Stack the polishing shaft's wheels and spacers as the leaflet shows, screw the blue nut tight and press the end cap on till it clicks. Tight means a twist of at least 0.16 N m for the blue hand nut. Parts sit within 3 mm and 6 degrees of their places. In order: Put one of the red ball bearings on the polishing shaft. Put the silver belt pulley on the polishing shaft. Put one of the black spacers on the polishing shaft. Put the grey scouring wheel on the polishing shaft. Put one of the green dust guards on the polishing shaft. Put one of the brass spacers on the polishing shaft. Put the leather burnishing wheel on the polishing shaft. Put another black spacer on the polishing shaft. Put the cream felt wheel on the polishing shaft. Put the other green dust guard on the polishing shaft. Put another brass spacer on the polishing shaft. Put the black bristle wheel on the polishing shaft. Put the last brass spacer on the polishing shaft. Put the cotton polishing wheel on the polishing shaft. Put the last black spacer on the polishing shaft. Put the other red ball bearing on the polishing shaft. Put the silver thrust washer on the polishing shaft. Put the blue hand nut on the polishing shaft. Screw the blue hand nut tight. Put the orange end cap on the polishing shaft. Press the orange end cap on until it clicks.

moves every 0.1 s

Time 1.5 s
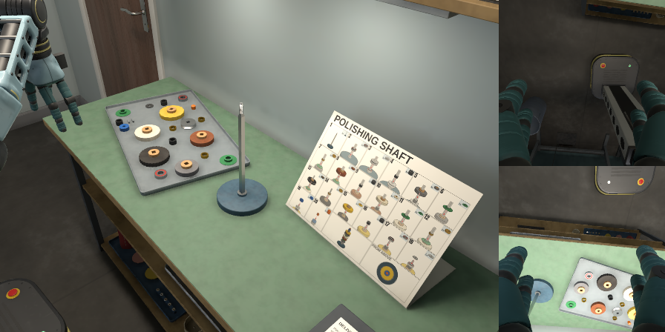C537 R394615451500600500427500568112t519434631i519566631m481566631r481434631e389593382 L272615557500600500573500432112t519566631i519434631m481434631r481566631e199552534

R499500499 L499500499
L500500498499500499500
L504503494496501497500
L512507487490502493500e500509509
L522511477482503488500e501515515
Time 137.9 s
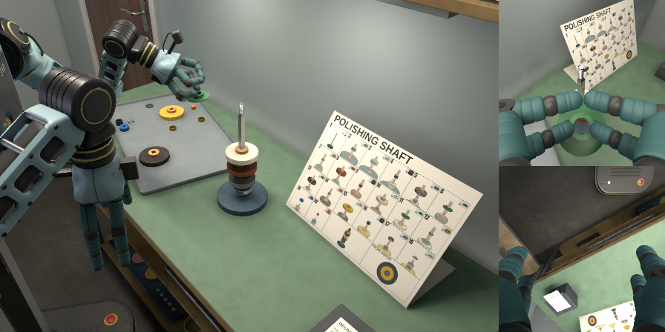C537 R449615362500600500480500598112t519434631i519566631m481566631r481434631e406593309 L475614479585553494492500400000t519509607i519493605m481485610r481515609e390645511

hold
L498500501
L498500502
hold
hold
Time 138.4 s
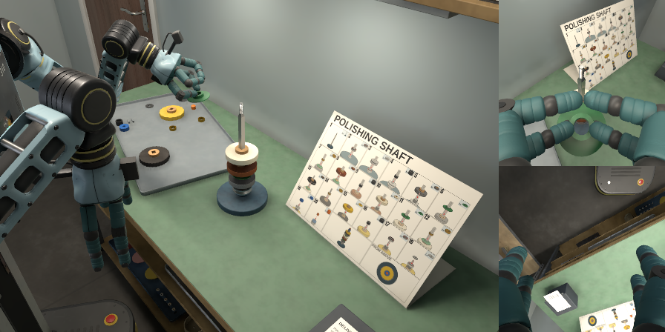C537 R449615362500600500480500598112t519434631i519566631m481566631r481434631e406593309 L475614479585553494492500400000t519509607i519493605m481485610r481515609e389645511

hold
L511500500
L526500499e513492498
L543501497500500499500e520488494
L552501496500500498500e524485492
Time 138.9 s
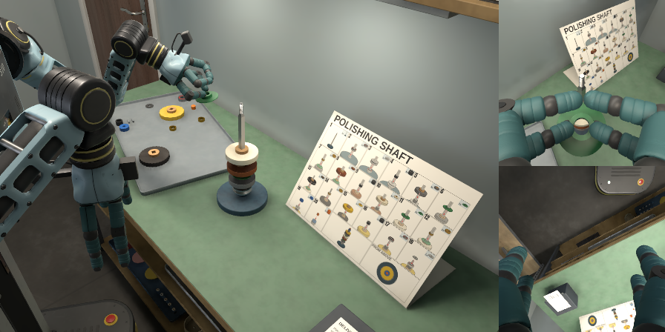C537 R449615362500600500480500598112t519434631i519566631m481566631r481434631e406593309 L482614479585553494493500400000t519509607i519493605m481485610r481515609e393642510

L552501496
L545500497499500497500
L532502498
L520504500
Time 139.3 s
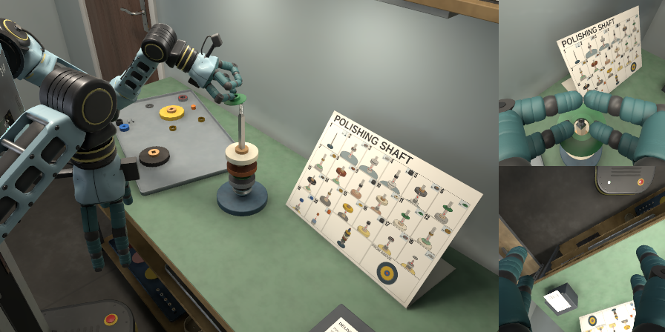C537 R450615362500600500480500598112t519434631i519566631m481566631r481434631e406593309 L498615478586551494493500400000t519509607i519493605m481485609r481515609e400638507

L510507500500500499500
L503511501
L500517500
L499522501
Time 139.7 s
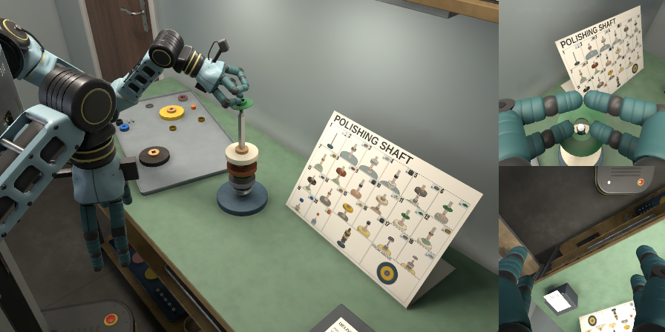C537 R449615362500600500480500598112t519434631i519566631m481566631r481434631e406593309 L501619477586551494493500400000t519509607i519493605m481485610r481515609e400639506

L499528501
L498534501
L498544501e480514503
L498551501e478515503
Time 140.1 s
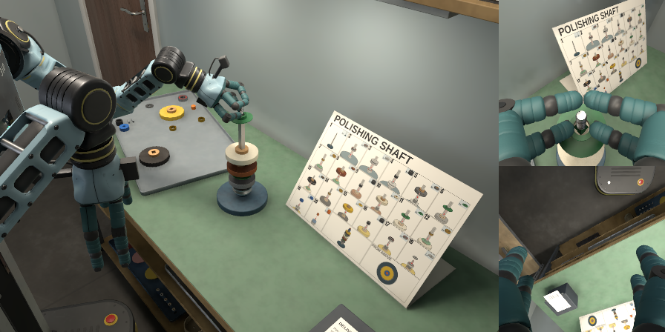C537 R449615362500600500480500598112t519434631i519566631m481566631r481434631e406593309 L501630477586551494493500400000t519509607i519493605m481485610r481515609e394643506

L499555501e477514502
L498552501e479513499
L498542500e484510498
L498529500
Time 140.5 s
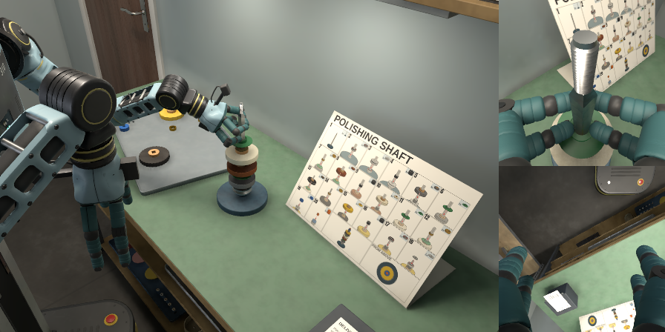C537 R449615362500600500480500598112t519434631i519566631m481566631r481434631e406593309 L501648478586551494493500400001t519509607i519492606m481485610r481515609e387648506

L498515500
hold
hold
hold
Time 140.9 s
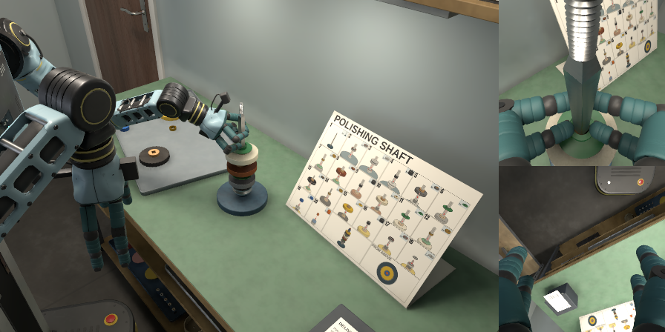C537 R449615362500600500480500598112t519434631i519566631m481566631r481434631e406593309 L501651477586551494493500400001t519509607i519492606m481485610r481515609e386648506

hold
Lt500505507i500496508m500503504r500497504
Lt500521521i500478522m500486518r500515519
L499501501t500541525i500456526m500463523r500538523
Lt500548516i500448517m500451517r500549517
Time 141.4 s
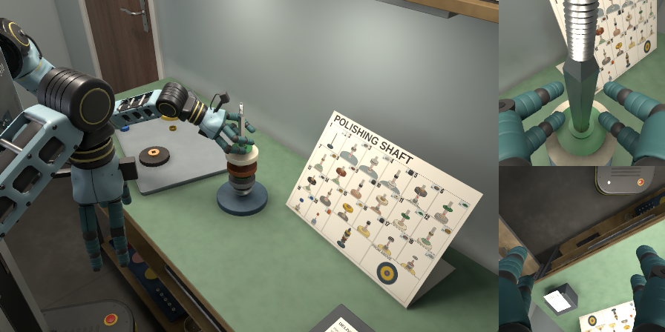C537 R449615362500600500480500598112t519434631i519566631m481566631r481434631e406593309 L501651477586551494493500400058t519539631i519465630m481465630r481536630e386648506

hold
Lt500516499m500479499r500520499
Lt500507498i500491498m500492498r500508498
hold
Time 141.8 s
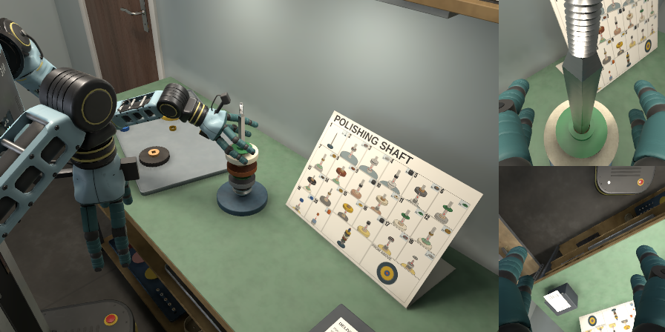C537 R449615362500600500480500598112t519434631i519566631m481566631r481434631e406593309 L501652477586551494493500400112t519564631i519435632m481435632r481565632e386649506

L497498501t500496499i500504499m500504499r500496499
L490496501t500488500i500511500m500511500r500489500
L480493503t500488500i500511500m500511500r500489500
L466490508500497501500t500488500i500511500m500511500r500489500
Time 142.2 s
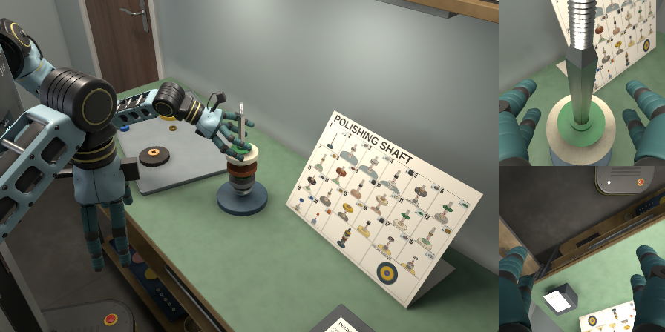C537 R450615362500600500480500598112t519434631i519566631m481566631r481434631e406593309 L498650478586551494493500400092t519553631i519445632m481445632r481555632e384649507

L455487515500495502500t500488500i500510500m500510500r500490500
L451487527500493503500t500488500i500510500m500510500r500489500e468506518
L452487540500492503500t500488500i500510500m500510500r500489500e466502524
L458489550500493502500t500488500i500510500m500510500r500490500e465497529
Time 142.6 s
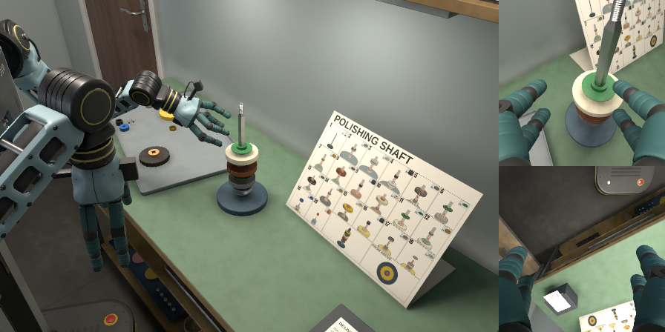C537 R449615362500600500480500598112t519434631i519566631m481566631r481434631e406593309 L482646487585553500500500400066t519539631i519456632m481456632r481543632e373652512

L462492557500494502500t500488500i500510500m500510500r500489500e463494531
L466495560501495501500t500495500i500511500m500511500r500489500e461490532
L468497562501496500500t500495499i500511499m500511499r500489499e458487531
L470500562501496500500t500495499i500506499m500505499r500495499e456485528
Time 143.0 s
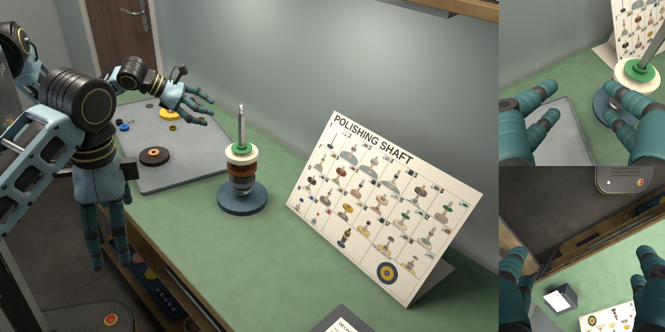C537 R449615362500600500480500598112t519434631i519566631m481566631r481434631e406593309 L470644507584554505505500400045t519529631i519468631m481468631r481531631e360649523

L470503563500496499500t500483496i500520495m500520495r500480495e454483524
L470506563500496499500t500496500i500507499m500507499r500493499e453482519
L470509562501496499500t500489497i500522494m500522494r500478494e453482513
L469512561501495498500t500508502i500494502m500494502r500507502e455483507
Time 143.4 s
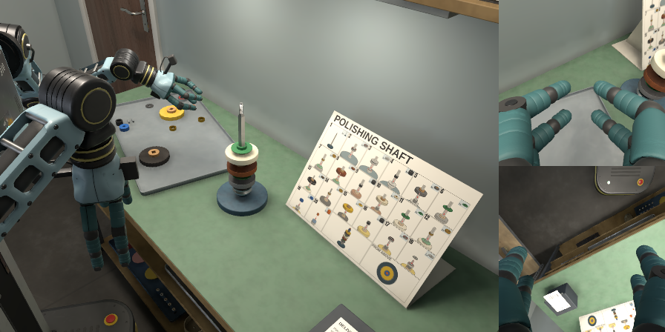C537 R449615362500600500480500598112t519434631i519566631m481566631r481434631e406593309 L460646528585553508509500400018t519518629i519484628m481484628r481515628e343643530

L468516560501494498500
L467520558501493498500
L467523556501492499500
L467528553501490499500
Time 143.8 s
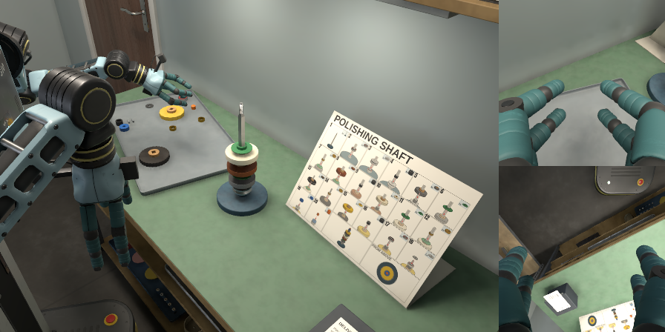C537 R449615362500600500480500598112t519434631i519566631m481566631r481434631e406593309 L450653547585551514516500401037t519527631i519473631m481473631r481527631e329638529

L466533550500488499500
L467539546501486499500e480503480
L469543543501485499500
L472547539501483500500
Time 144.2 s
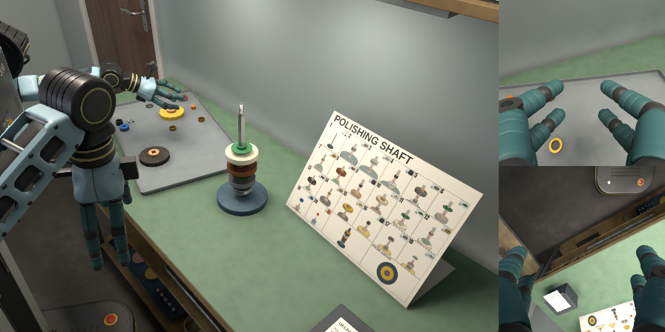C537 R449615362500600500480500598112t519434631i519566631m481566631r481434631e406593309 L439666563583549527531500405038t519527631i519473631m481473631r481527631e322638524

L476549534500481500500
L482545525500482500500
L488538517500485501500
L494524509500490501500
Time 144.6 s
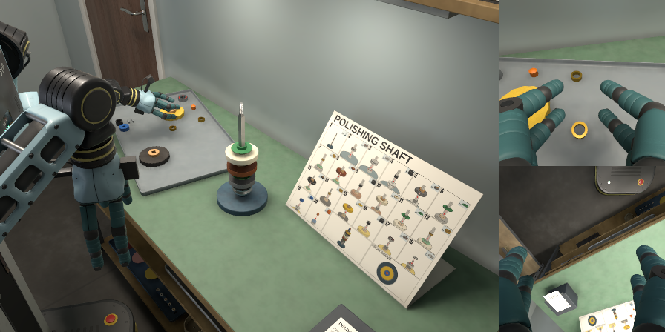C537 R449615362500600500480500598112t519434631i519566631m481566631r481434631e406593309 L433681573576550542549500413038t519527631i519473631m481473631r481528631e324646513

hold
hold
hold
L499500500
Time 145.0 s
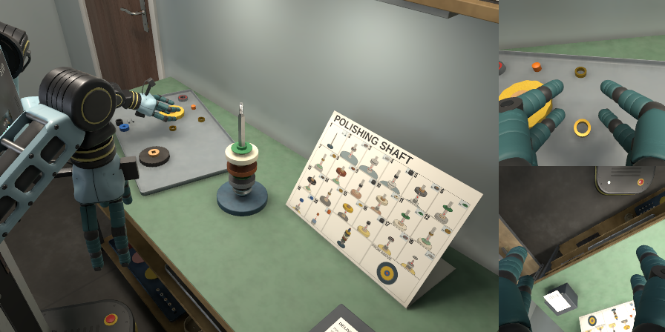C537 R449615362500600500480500598112t519434631i519566631m481566631r481434631e406593309 L433682573574550544551500414038t519527631i519473631m481473631r481528631e326648510

L499502500
L499510499
L499519499
L499525499
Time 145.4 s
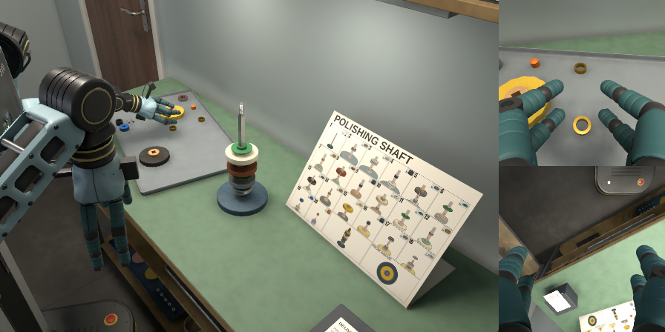C537 R449615362500600500480500598112t519434631i519566631m481566631r481434631e406593309 L433686573574550544551500414038t519527631i519473631m481473631r481528631e327649509

L499527500
L499524499
L499519500
L499511499
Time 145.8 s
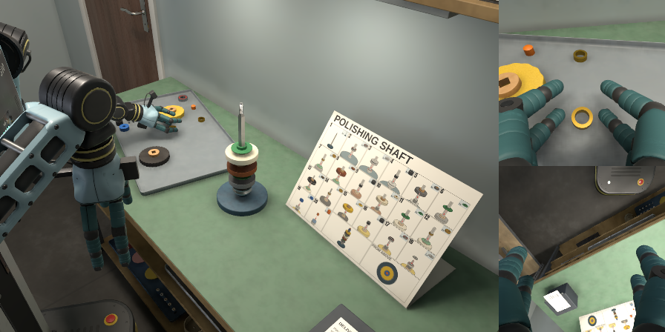C537 R449615362500600500480500598112t519434631i519566631m481566631r481434631e406593309 L433694573574550545551500414038t519527631i519473631m481473631r481528631e329650509

hold
L499501500
L499501500
hold
Lt500494500i500506500m500506500r500494500
Lt500497500i500502500m500502500r500498500
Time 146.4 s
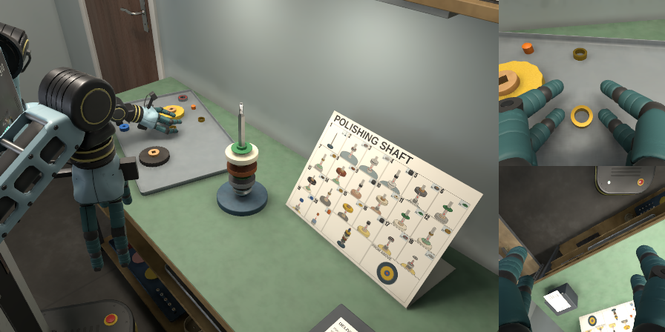C537 R449615362500600500480500598112t519434631i519566631m481566631r481434631e406593309 L433695573574550545551500414036t519526631i519474631m481473631r481527631e329650509

Lt500496499i500507498m500508498r500492498
L499502501t500494498i500511497m500512497r500488497
Lm500512497
Lt500495499
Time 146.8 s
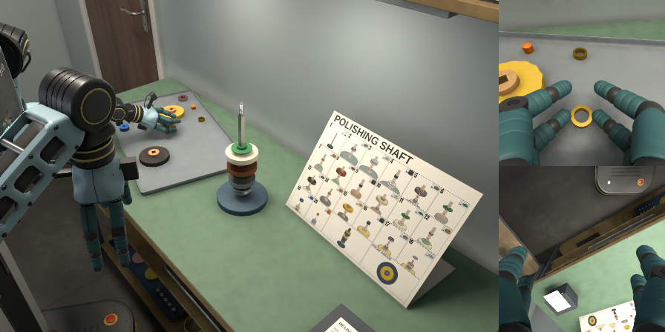C537 R449615362500600500480500598112t519434631i519566631m481566631r481434631e406593309 L433695573574550545551500414019t519519629i519484629m481481630r481519629e329650509

L499501500t500496500i500505500m500507499r500493499
Li500503500m500508499
Lt500498500i500503500
Lm500508498r500493498
hold
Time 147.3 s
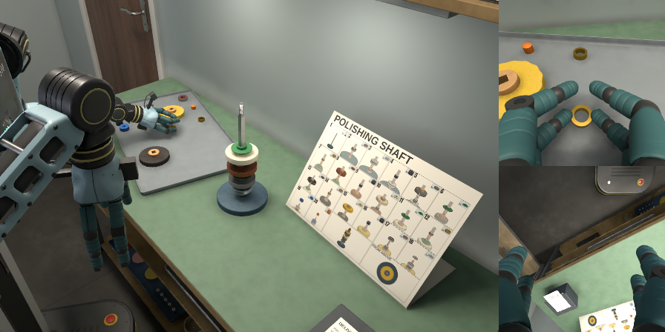C537 R449615362500600500480500598112t519434631i519566631m481566631r481434631e406593309 L433695573574550545551500414010t519515629i519489628m481482630r481518630e329650509

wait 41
L500500500
hold
hold
hold
hold
hold
L499497500
L499492500
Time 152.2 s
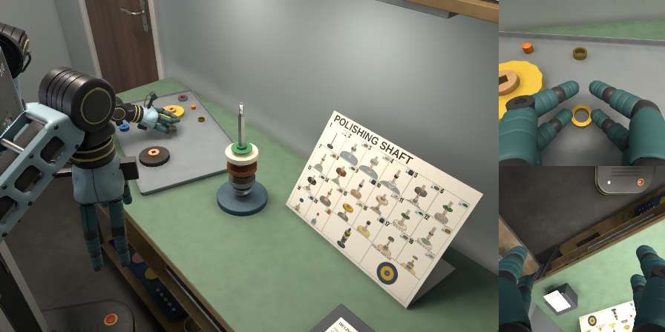C537 R449615362500600500480500598112t519434631i519566631m481566631r481434631e406593309 L433695573574550545551500414010t519515629i519489628m481482630r481518630e329650509

L499485500
L500478499e495496503
L504470493
L510463485500499500500
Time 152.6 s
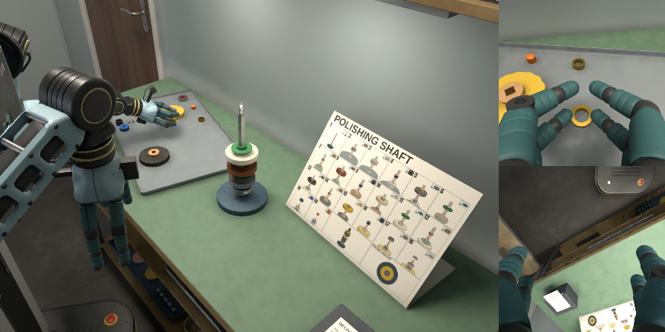C537 R449615362500600500480500598112t519434631i519566631m481566631r481434631e406593309 L434687572574550544551500414010t519515629i519489628m481482630r481518630e328649509

L518457475
L524453466
L528453460500501501500
L529455456499503501500e522510490
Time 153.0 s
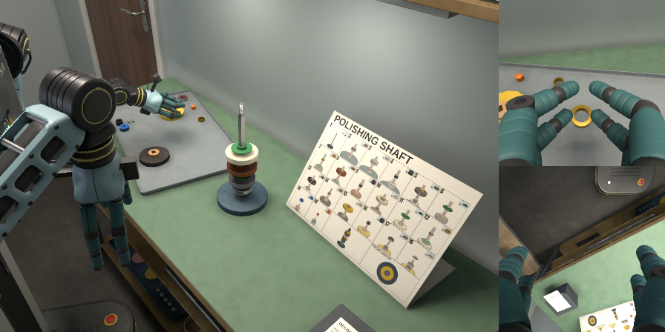C537 R449615362500600500480500598112t519434631i519566631m481566631r481434631e406593309 L442672560574551545552501414010t519515629i519489628m481482630r481518630e333653502

L530458454499506500500e521507497
L529460453499509500500e520505502
L528461451500512500500e521504505
L526460451500514500500e522503509
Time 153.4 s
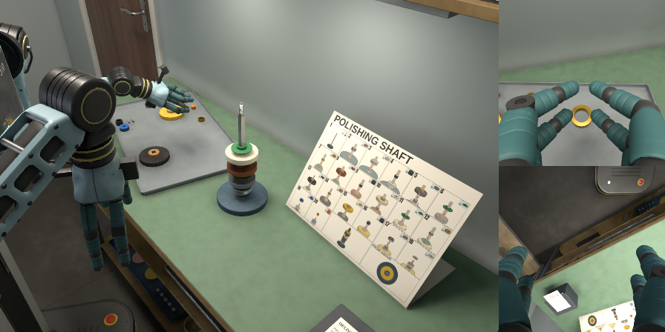C537 R449615362500600500480500598112t519434631i519566631m481566631r481434631e406593309 L452658544577552537543501410010t519515629i519489628m481482630r481518630e340655501

L523459450500516499500e522501514
L520457451500518499500e523500518
L517456451500520500500e525497522
L514453453500522500500e529495525
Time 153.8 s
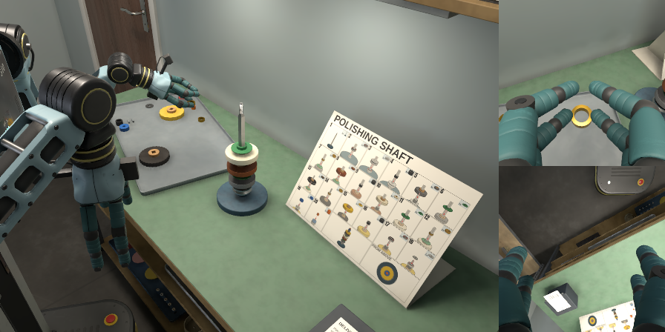C537 R449615362500600500480500598112t519434631i519566631m481566631r481434631e406593309 L459645529583551523527501404009t519515629i519489628m481482630r481518630e348656506

L511452455499524500500e532493526
L509452457499525500500e536491526
L509454459499525500500e538489524
L510457461500525499500e541486522
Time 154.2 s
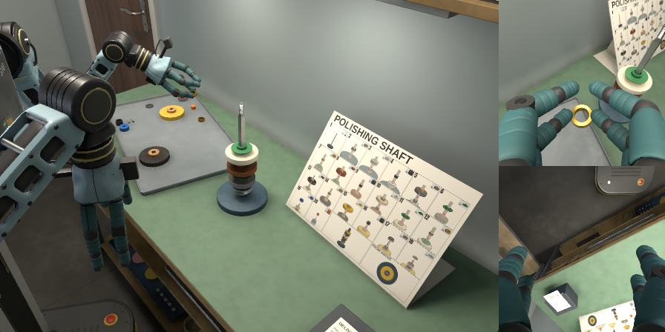C537 R449615362500600500480500598112t519434631i519566631m481566631r481434631e406593309 L463628511586552497497500400009t519515629i519489628m481482630r481518630e359653514

L512461463500525499500
L514466464499526499500
L518471465499526499500
L520477466499525499500
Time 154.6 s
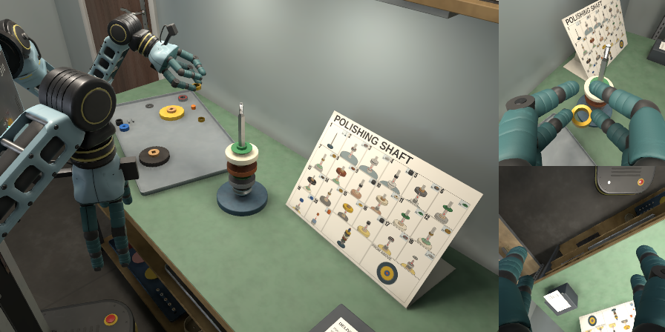C537 R449615362500600500480500598112t519434631i519566631m481566631r481434631e406593309 L469616498582551473468501405009t519515629i519489628m481482630r481518630e373648520

L521484471499521499500
L518490477499517499500
L512495486
L505498494499505499500
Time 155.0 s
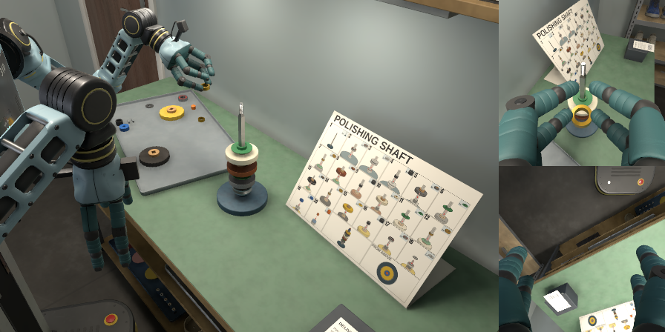C537 R450615362500600500480500598112t519434631i519566631m481566631r481434631e406593309 L475613490576551459452501412009t519515629i519489628m481482630r481518630e383644520

hold
hold
hold
hold
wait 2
